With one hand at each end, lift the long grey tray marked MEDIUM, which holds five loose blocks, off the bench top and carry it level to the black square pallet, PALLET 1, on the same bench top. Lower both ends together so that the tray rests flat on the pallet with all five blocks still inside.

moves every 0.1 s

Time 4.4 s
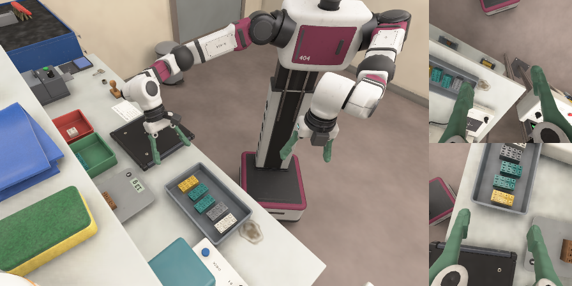C548 R470662383531588464425500434100e474620457 L563637360500600500600500493100e608595399

R501521500e500521500 L500520500e500521500
R501520500e500520499 L500519501e500520500
R500518500e500519499 L501518500e500519500
R500516500e499518500 L501517500e500517500
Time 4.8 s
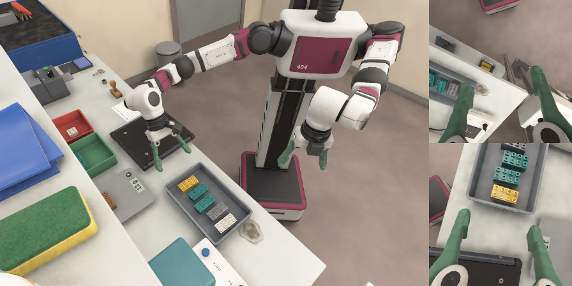C548 R470672383531588464425500434100e475629457 L564647360500600500600500493100e608604399

R500511500e499514500 L500512500e500512500
R500505500e499507500
hold
hold
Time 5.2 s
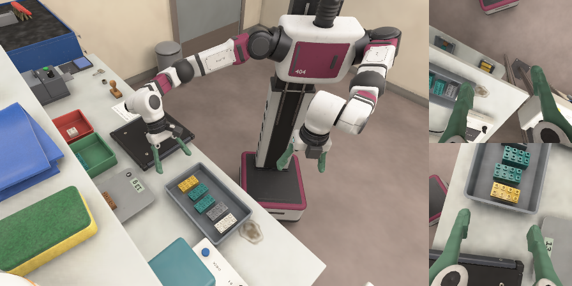C548 R470674383531588464425500434100e474633457 L563649360500600500600500493100e608607399

hold
hold
R501507499 L500501500
R502513498
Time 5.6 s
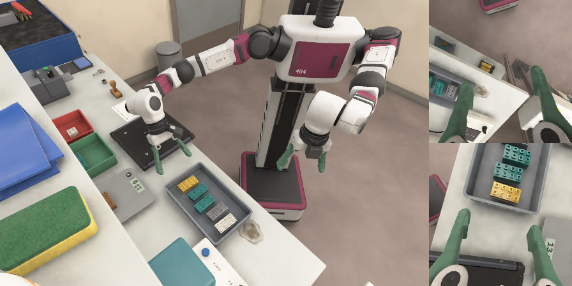C548 R470675383531588464425500434100e475633457 L563649360500600500600500493100e608607399

R504518498
R505520497
R505517495
R506512493
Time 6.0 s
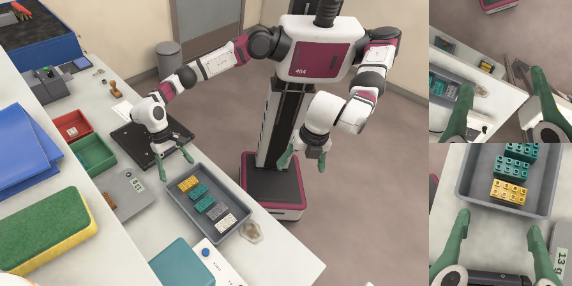C548 R472683381531588464425500434100e477638456 L563649360500600500600500493100e608607399

R506508492
R506504492
R505501492500499500500
R506500491
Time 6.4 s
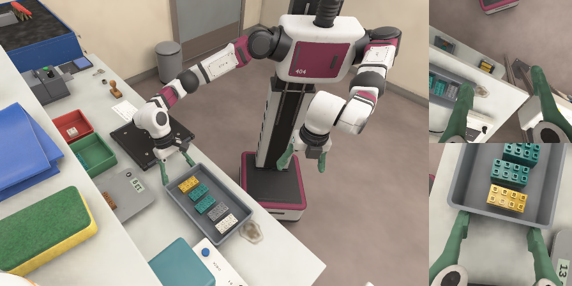C548 R475685377531588465425500434100e478640452 L563649360500600500600500493100e608607399

R508500488500498500500
R510499484500496500500
R515498479500495500500
R518498476500495500500
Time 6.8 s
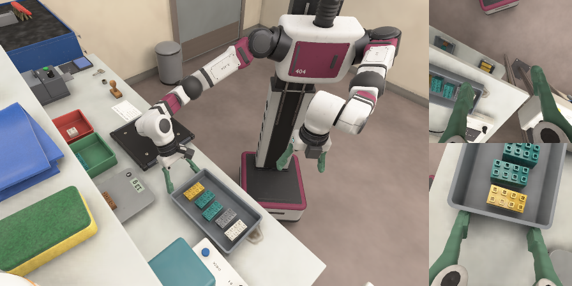C548 R480685369534588467429500429100e482642444 L563649360500600500600500493100e608607399

R522499474500495500500
R524500473500495501500
R524499473500495501500
R524497474500495500500
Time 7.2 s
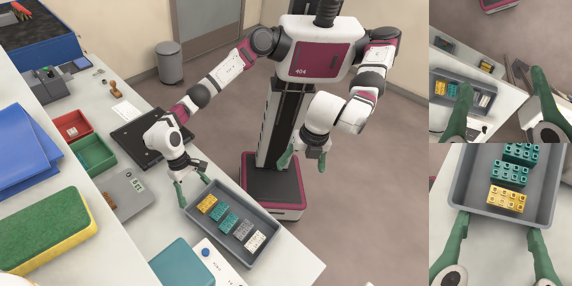C548 R490684357536588470435500424100e489641431 L563649360500600500600500493100e608607399

R526499476500495500500
R527501476499496500500
R528501476499497500500
R528501477500498500500
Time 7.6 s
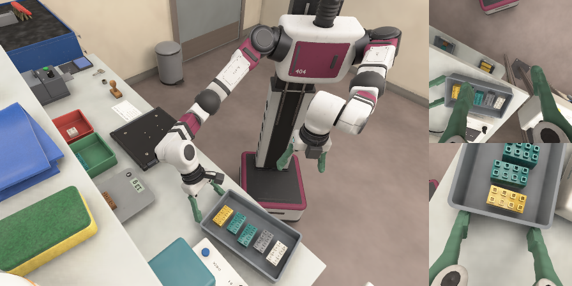C548 R502685346538588472440500420100e497639420 L563649360500600500600500493100e608607399

R528501478500498501500
R527500479
R525500481
R523500484
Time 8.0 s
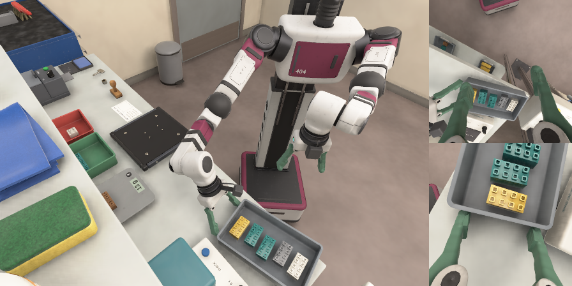C548 R514685337538588472441500419100e505636412 L563649360500600500600500493100e608607399

R519500488
R514499491
R508499494
R505500497
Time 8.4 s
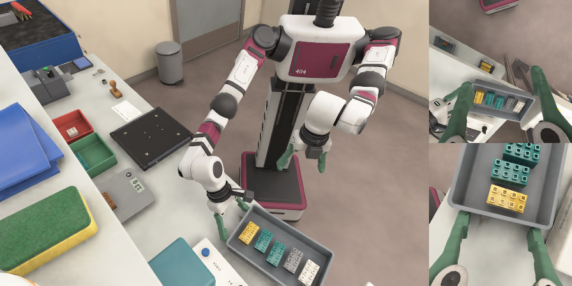C548 R519685334538588472441500419100e510633408 L563649360500600500600500493100e608607399

R502500499
hold
hold
R494495505 L500501496499495502495
R487491512501500501500 L499502491498490504490
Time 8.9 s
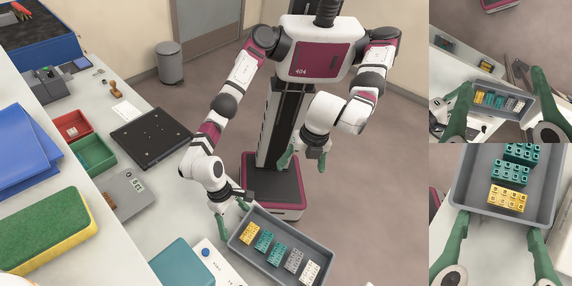C548 R519684334538588472441500419100e509634408 L563649359499600499600501496100e609607398

R481488518502500502500 L498504487497484506500
R477487522502501502500 L497504483497480508485
R476488523503501502500 L497504482497478509500
R477489524503501502500 L497504482497478510479
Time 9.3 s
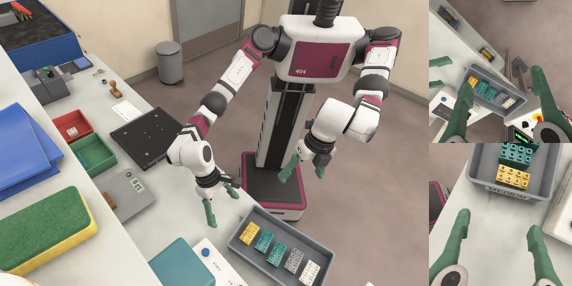C548 R509679343534590474440500420100e501637416 L562651353489599494596512524100e611609397

R478491527503501503500 L498504481498478510500
R478493530503501503500 L500504481498478510479
R474495533503501503500 L501503482498478510500
R470496535503501503500 L502504482499478510491
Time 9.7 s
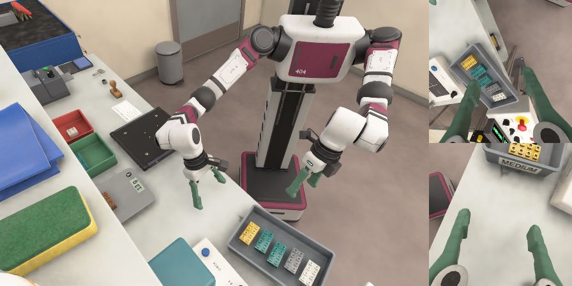C548 R499675356529593477438500421100e492639426 L562653345478596485580527554074e615613395

R466496538504502503500 L502503482500479511500
R463497541504502503500 L502502483500480510494
R464498542504501503500 L502502485500482510500
R465500542504501503500 L501501486500483510494
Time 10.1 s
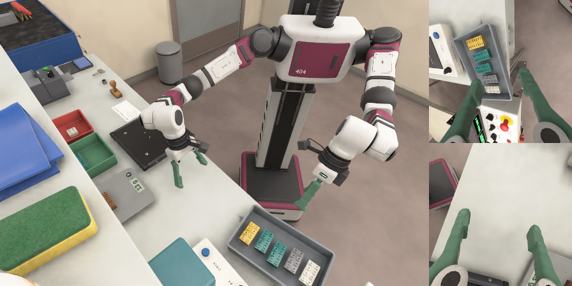C548 R483674374524595481436501423100e481637441 L563654337469592478554537576064e619617394

R466501541504502504500 L502501485500483509500
R468502539504502504500 L502502485500484509494
R468501540504502504500 L502501486501485509500
R468500542504501504500 L503500486501485509493
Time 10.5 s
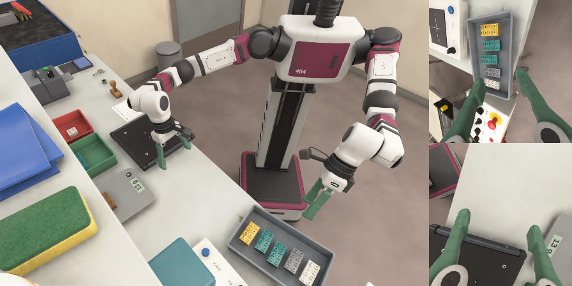C548 R468675392517597486434501425100e474630456 L564655331463588470528541587054e621619393

R467500542504501503500 L503500486501484510500
R466499541503502503500 L504500486501484510494
R464499542503502504500 L505500486501484510500
R463499543504502504500 L506500487501484511494
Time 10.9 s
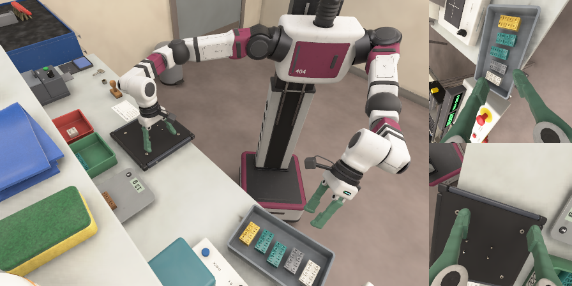C548 R453674411512599490432501427100e470619470 L565655325458583462500542591044e624621393

R466499542504502504500 L508500486502483512500
R469500541504501504500 L508500485502483513493
R469501541504501504500 L509500484502482513500
R468501540503502504500 L510499483503481514494
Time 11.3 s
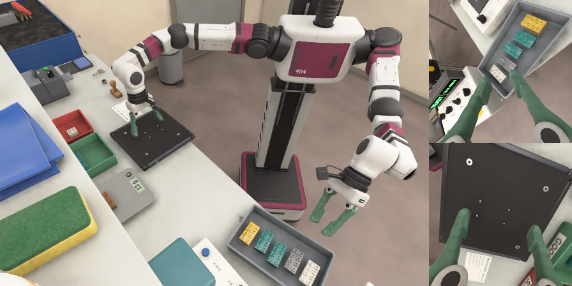C548 R438674429506600495430501428100e470609478 L569655318455576453468535588033e627625393

R469501536503502504500 L510499483503482515500
R471502532503501504500 L510499483502482515500
R475504529503501503500 L512499484502482515500
R477504527503501503500 L513499485503483516500
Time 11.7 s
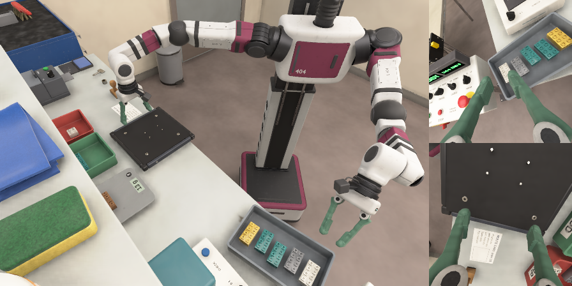C548 R425675444501600499429500430100e471609480 L574655311452567443438520576028e631628392

R479505524503501503500 L513499487503484516500
R481506521 L512499488502485514500
R487507515502501501500 L508499491501489510500
R492505508 L505499494501493507500
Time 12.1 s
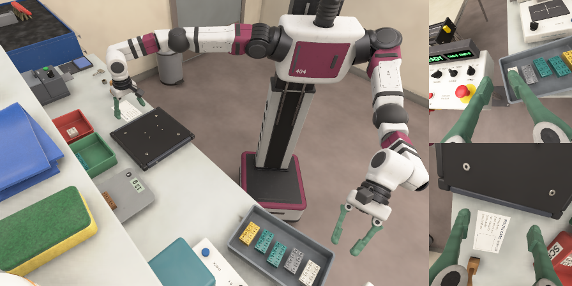C548 R417678453499600501428500431100e470615479 L578654306452560436421503561028e634631393

R497503503
R500501501
L501500500500500500500
R500499500500500501500
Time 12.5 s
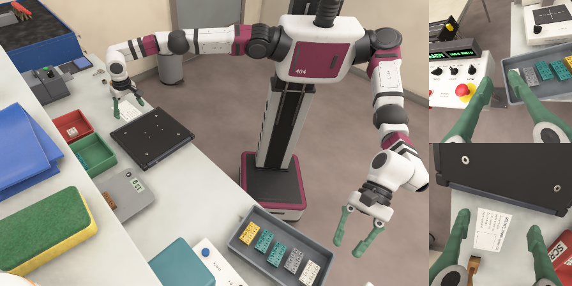C548 R416678454498600502428500431100e470616478 L579654305452559435419500559028e634631393

hold
R500500500
R500501500
R501506500
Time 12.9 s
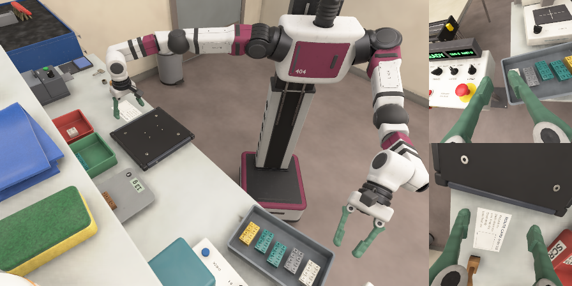C548 R416678454498600502428500431100e470616478 L579654305452559435419500559028e634631393

R501512500500500499500
R501516499499500499500
R502518497499500499500
R503515496499500499500
